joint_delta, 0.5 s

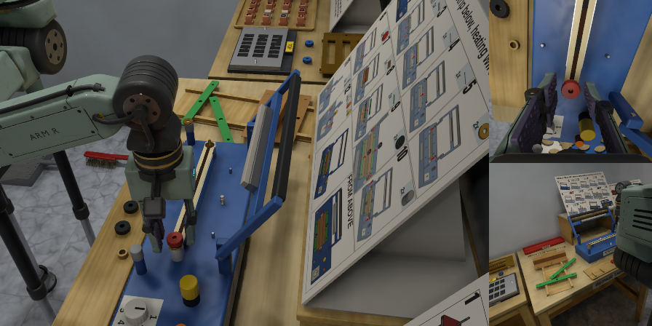R joints 91 92 -73 97 95 -106 -91, 598 -351 113, 0 0 -100, 99 15 0, 36. Torso joints 612. Base. Camera 793 -822 660, -13 76 -64, 99 14 -4

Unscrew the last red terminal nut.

R500495504501496496852499 B500500500
